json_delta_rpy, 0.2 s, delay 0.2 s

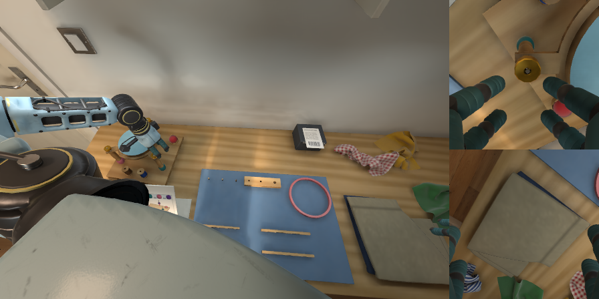R 378 -439 282, 0 0 -100, 50 87 0, 112, tips 19 -66 131, 19 66 131, -19 66 131, -19 -66 131. L 304 433 158, 8 -1 -100, 22 98 1, 33, tips 18 25 131, 19 -25 131, -19 -25 131, -19 25 131. Base. Head 29 57. Camera 113 33 714, 47 26 -84, 48 -88 0

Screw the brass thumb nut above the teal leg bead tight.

{"left": {"position": {"x": -5.2, "y": 7.9, "z": 0.5}, "rotation": {"roll": 0.1, "pitch": -0.1, "yaw": 20.4}}}
